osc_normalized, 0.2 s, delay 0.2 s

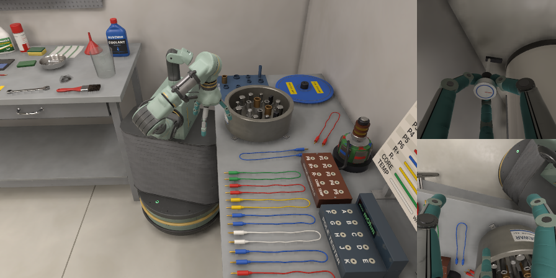R 289 -318 986, 0 0 -100, 0 100 0, 142, tips 0 -82 147, 71 41 147, -71 41 147. L 40 648 177, -44 14 -89, 40 -85 -34, 15, tips 0 16 145, 14 -9 145, -12 -7 144. Base. Camera 576 -1293 1707, -23 75 -63, 96 27 -2

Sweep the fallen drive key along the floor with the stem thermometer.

[0.000, 0.000, 0.000, 0.000, 0.000, 0.000, -1.00, 0.000, 0.000, 0.000, 0.000, 0.000, 0.000, 0.000, 0.000, 0.000, -0.080, -0.004, -0.039, 0.000, 0.000, 0.000, 1.00, 0.000, 0.000, 0.000, 0.000, 0.000, 0.000, 0.000, 0.000, 0.000, 0.000, 0.000, 0.000]
